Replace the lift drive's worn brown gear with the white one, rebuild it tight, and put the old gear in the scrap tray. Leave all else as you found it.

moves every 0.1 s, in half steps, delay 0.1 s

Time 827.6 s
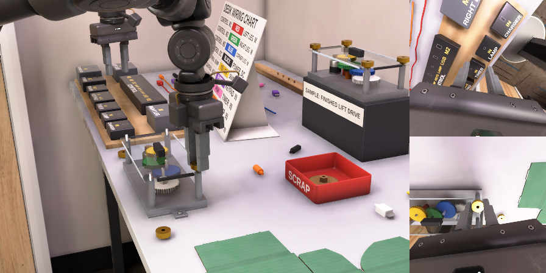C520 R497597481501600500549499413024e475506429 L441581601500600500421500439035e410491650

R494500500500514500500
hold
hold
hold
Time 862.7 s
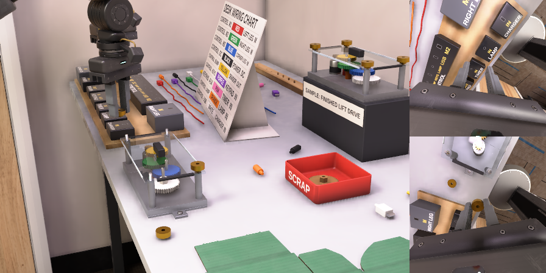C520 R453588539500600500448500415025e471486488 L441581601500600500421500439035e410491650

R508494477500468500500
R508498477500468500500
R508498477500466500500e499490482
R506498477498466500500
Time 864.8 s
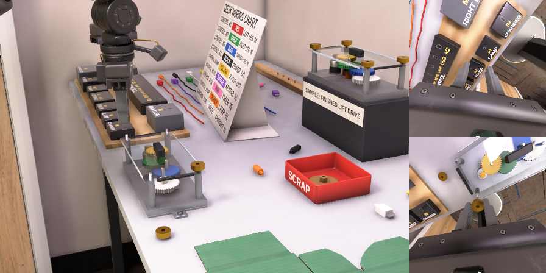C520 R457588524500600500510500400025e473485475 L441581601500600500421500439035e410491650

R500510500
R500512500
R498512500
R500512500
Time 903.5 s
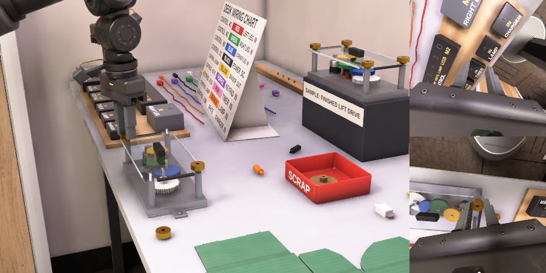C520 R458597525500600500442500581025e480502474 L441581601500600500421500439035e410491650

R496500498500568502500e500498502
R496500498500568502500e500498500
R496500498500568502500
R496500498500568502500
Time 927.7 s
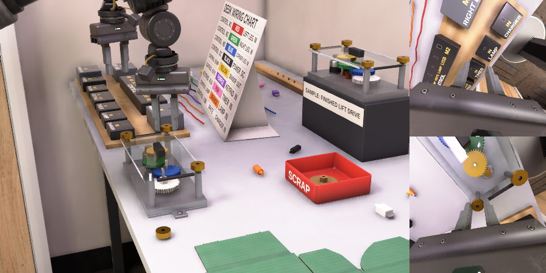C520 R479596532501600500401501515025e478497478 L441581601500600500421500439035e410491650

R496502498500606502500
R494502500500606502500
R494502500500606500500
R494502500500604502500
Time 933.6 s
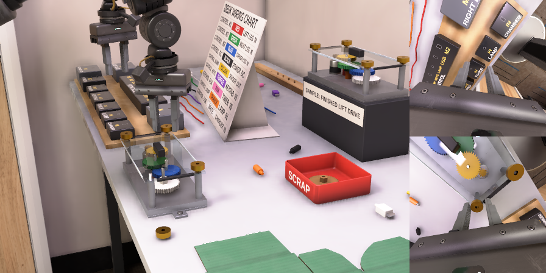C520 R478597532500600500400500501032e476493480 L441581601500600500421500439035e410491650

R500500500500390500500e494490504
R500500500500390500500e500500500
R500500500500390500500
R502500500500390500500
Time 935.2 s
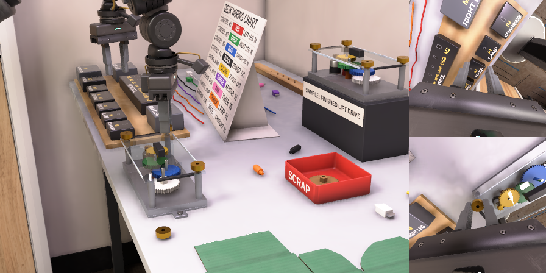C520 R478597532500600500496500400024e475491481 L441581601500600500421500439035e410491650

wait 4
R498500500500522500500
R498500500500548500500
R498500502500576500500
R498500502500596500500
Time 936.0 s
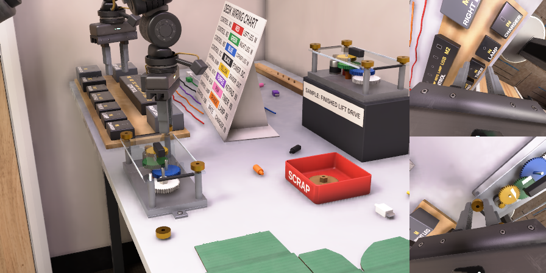C520 R478597532500600500474500404024e476492480 L441581601500600500421500439035e410491650

R498500502500608500500
R498500502500612500500e507514491
R498500502500612500500e506512494
R498500500500612500500e508514493
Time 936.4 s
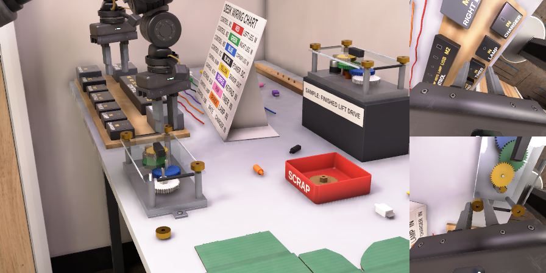C520 R478597532500600500420500440024e477495479 L441581601500600500421500439035e410491650

R498500500502610500500e507518491
R498500500500610500500
R498500500500610500500
R496500500500610500500
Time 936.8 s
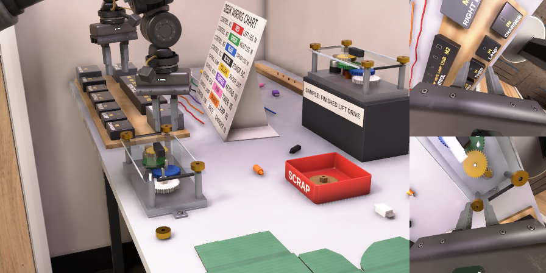C520 R479597532500600500401500515024e478498478 L441581601500600500421500439035e409491650

R496500500500612500500
R496500500500610500500e506514498
R496500500500608500500e504512498
R496500500500610500500e506514496
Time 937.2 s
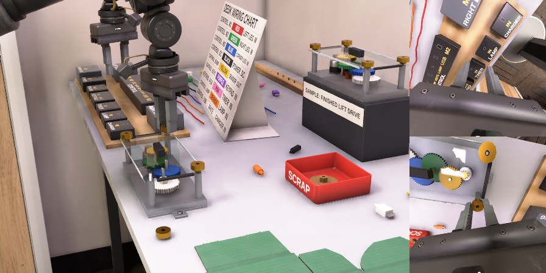C520 R479597532500600500449500586024e480502476 L441581601500600500421500439035e410491650

R496500500500610500500e506516496
R496500500500610500500e506516496
R496500502500610500500e500504500
R496500502500610500500e498494502
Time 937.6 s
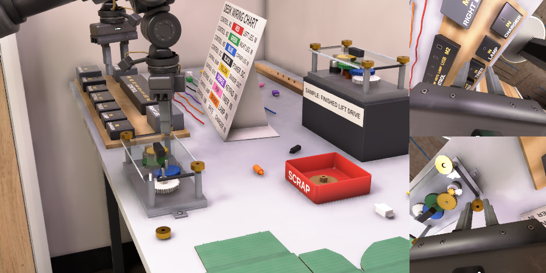C520 R479597532501600500514500599024e481505475 L441581601500600500421500439035e410491650

R494500502502610500500e500498500
R494500502502610500500e504508498
R494500502502610502500e500498500
R496500502502610502500e498496502
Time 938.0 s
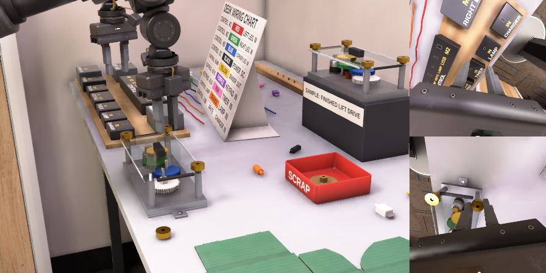C520 R479597532501600500580500560024e481505475 L441581601500600500421500439035e410491650

R496500502500610500500e500504500
R496500502500610500500e504514498
R496500502502612500500e500498500
R496500502502608500500e498492502
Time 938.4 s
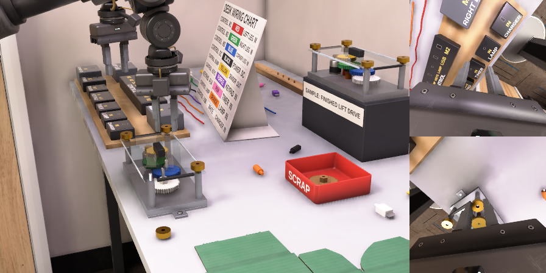C520 R478597532500600499597499476024e481505476 L441581601500600500421500439035e410491650

R498500502502588500500
R498500502500564502500
R498500502500536502500
hold
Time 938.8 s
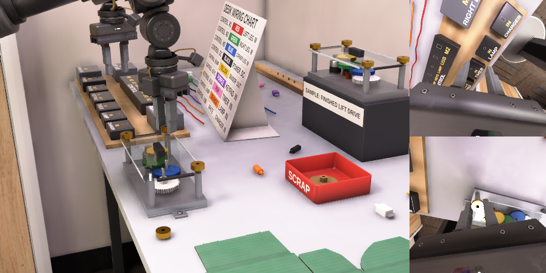C520 R478597532500600499569499427024e481505476 L441581601500600500421500439035e410491650

hold
hold
R498500502502498500514
R498500502502498500508
hold
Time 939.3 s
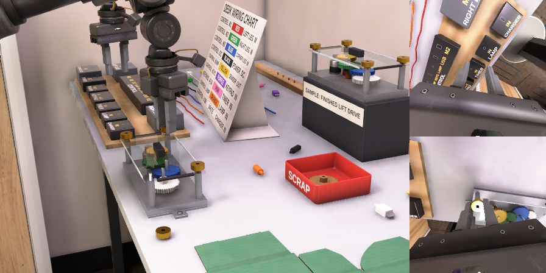C520 R478597532500600500567500426024e481505475 L441581601500600500421500439035e410491650

hold
hold
hold
R500500500500488500500
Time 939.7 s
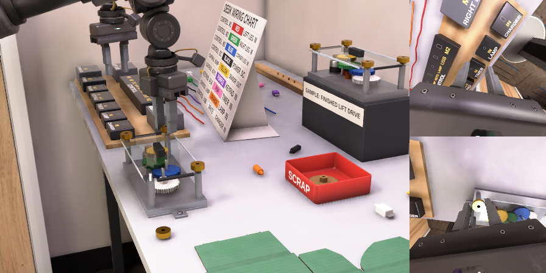C520 R478597532500600500567500426032e481506475 L441581601500600500421500439035e410491650

R500500500500468500500
R500500500500440500500e494486504
R500500500500414500500e494482504
R500498500500396500500e494482506
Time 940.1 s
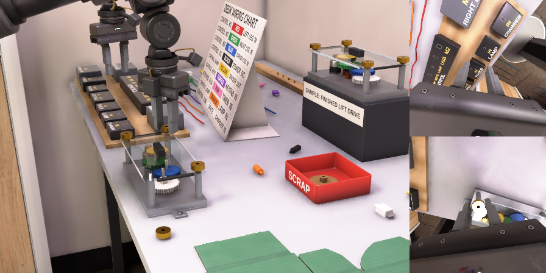C520 R478597532500600500582500443032e481504476 L441581601500600500421500439035e410491650

R500498500500390500500e494484504
R500500498500390500500e492484507
R498500500500392500500e492484507
R500498500500390500500e492482507
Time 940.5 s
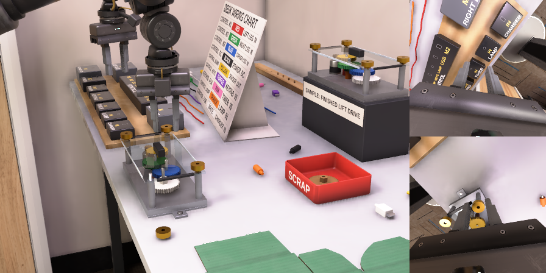C520 R478597532500600500599500515032e480501477 L441581601500600500421500439035e410491650

R500498500500388500500e492484507
R500500500500392500500e492484507
R500500500500390498500e492484507
R500500500500390498500e492484507
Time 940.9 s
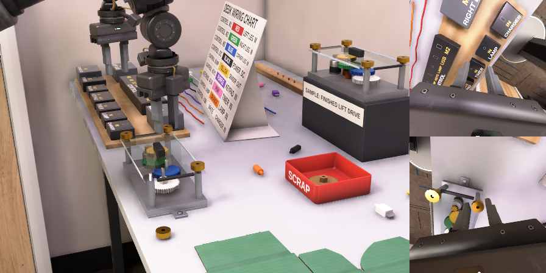C520 R478597532500600500559500580032e478497478 L441581601500600500421500439035e409491650

R500498500500390500500e492482507
R500498500500392500500e492482507
R500500500500390500500e492482507
R498500498500390500500e491484509
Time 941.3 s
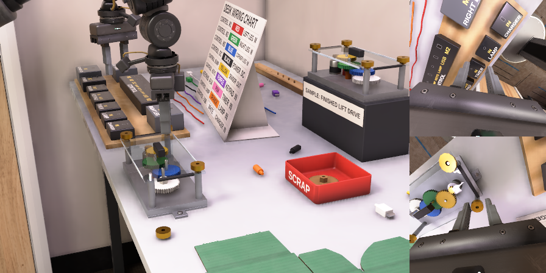C520 R478597532500600500485500599032e477494480 L441581601500600500421500439035e409491650

R498500498500390500500e491484509
R498500500500390500500e496492504
R500498500500390500500e502502498
R500498502500390500500
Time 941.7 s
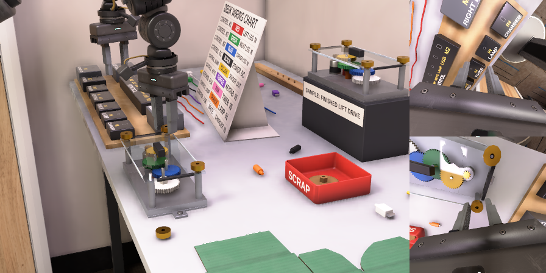C520 R478597532501600500420500560032e475491481 L441581601500600500421500439035e410491650

R502500500500390500500e500500500
R500500500500390500500e502504498
R500500500500390500500
R500500500500390500500e498500500
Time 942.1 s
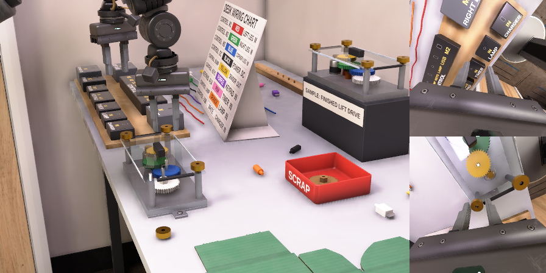C520 R478597532500600500401500486032e475491481 L441581601500600500421500439035e410491650

R500500500500388500500e502504498
R498500500500390500500
R500500498500390500500
R500500498500402500500
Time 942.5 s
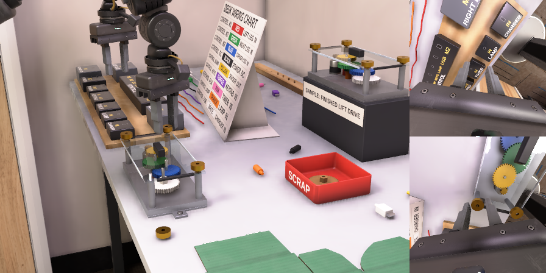C520 R478597532500600501440500420032e475492481 L441581601500600500421500439035e409491650

R500498500500422500500
R500500500498450500500
R500500500500476500500
hold
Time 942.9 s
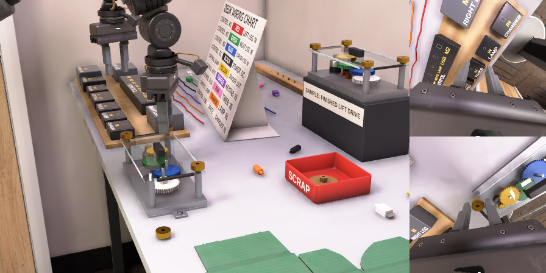C520 R478597532500600500493500400032e474490482 L441581601500600500421500439035e409491650

hold
R500500500500502500496
hold
hold
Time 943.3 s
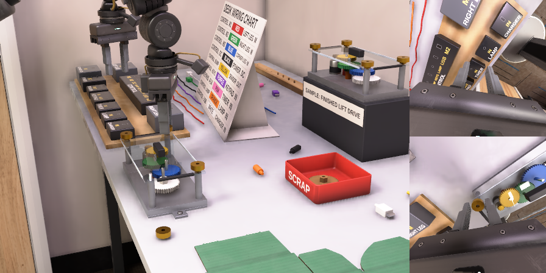C520 R478597532500600500495500400032e474490482 L441581601500600500421500439035e409491650

R498500500500500500496
hold
R500500500500500500496
hold
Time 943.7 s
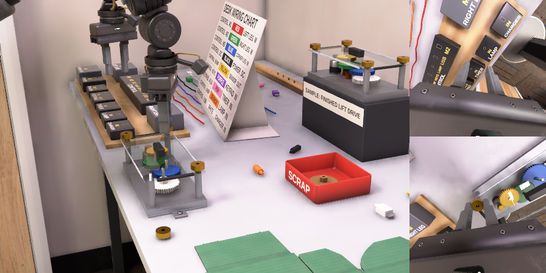C520 R478597532500600500495500400024e474490482 L441581601500600500421500439035e409491650

hold
hold
hold
R500500500500522500500
R500500500500546500500
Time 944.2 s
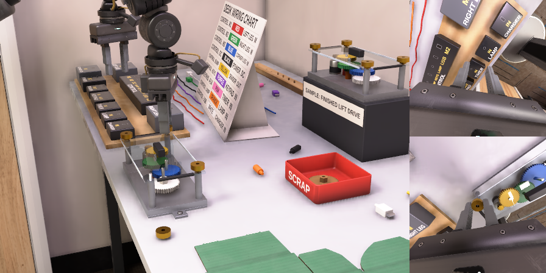C520 R478597532500600500490500401024e474490481 L441581601500600500421500439035e409491650

R500500500500576500500
R500500500500598500500e506510496
R500500500500608500500
R500500500500608500500
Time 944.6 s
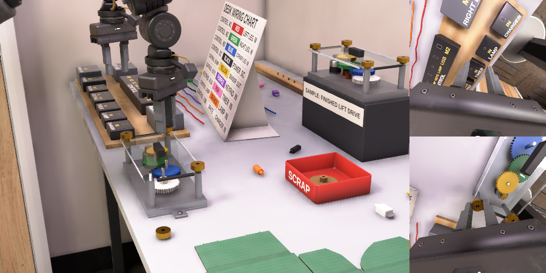C520 R478597532500600500433500426024e476492480 L441581601500600500421500439035e409491650

R500498500500608500500
R500498498500610500500
R500498498500612500500e508514493
R498498498500612500500e506512494
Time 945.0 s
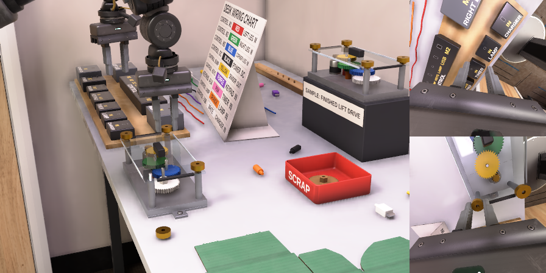C520 R478597532500600500401500484024e477495479 L441581601500600500421500439035e409491650

R498498498500610500500e506514494
R498498498500608500500e508516493
R496498498500610500500e508516493
R496498498500610500500e508514493
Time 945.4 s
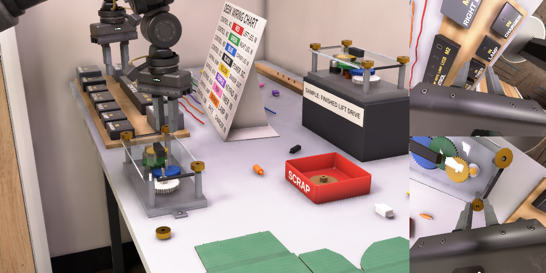C520 R479597532500600500420500559024e479498478 L441581601500600500421500439035e409491650

R496498498500610500500e506514494
R496498498500610500500e506516494
R494498500500610500500e506516494
R494498500500610500500e506514496
